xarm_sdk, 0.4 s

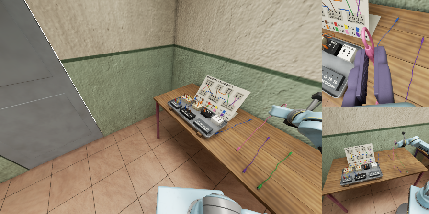R 429 -363 402, 85 -36 -39, -39 -92 0, 9. Base. Camera 25 190 739, 76 5 -65, 6 -100 0
arm.set_servo_cartesian([428.7, -363.2, 402.1, -179.8, -67.0, -23.1])
arm.set_gripper_position(105)
base.move(0.0, 0.0, 0.0)

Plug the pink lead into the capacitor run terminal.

arm.set_servo_cartesian([429.0, -363.5, 402.2, -179.8, -67.0, -23.1])
arm.set_gripper_position(0)
